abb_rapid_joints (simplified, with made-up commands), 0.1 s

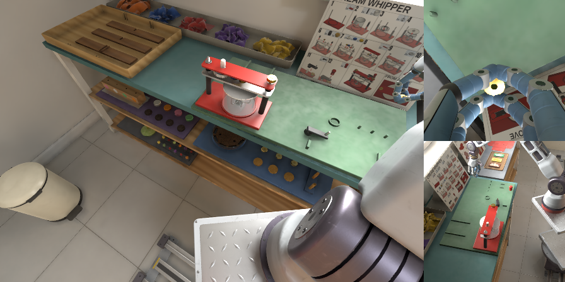R joints 50 42 87 0 51 -78, 710 -482 93, 0 -1 -100, 88 47 0, 0, tips 20 -1 146, 18 5 147, -18 2 145, -18 -4 145. Torso joints 355. Head -5 56. Camera 301 184 534, 55 -5 -83, -9 -100 0
MoveAbsJ [49.5,41.5,86.8,-0.4,51.5,-77.6], v10, fine, tool0;
g_MoveTo 0.0;
Set_thumb [19.6,-0.8,145.8];
Set_index [18.4,5.2,146.5];
Set_middle [-18.4,1.7,144.8];
Set_ring [-18.4,-4.3,145.5];
Set_torso [355.0];
Set_head [-4.9,56.5];

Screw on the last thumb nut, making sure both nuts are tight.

MoveAbsJ [46.8,36.7,90.1,-0.1,53.1,-83.1], v300, fine, tool0;
Set_thumb [18.8,5.5,142.0];
Set_index [18.4,-7.1,140.3];
Set_middle [-18.4,-7.8,140.3];
Set_ring [-18.4,7.2,140.0];
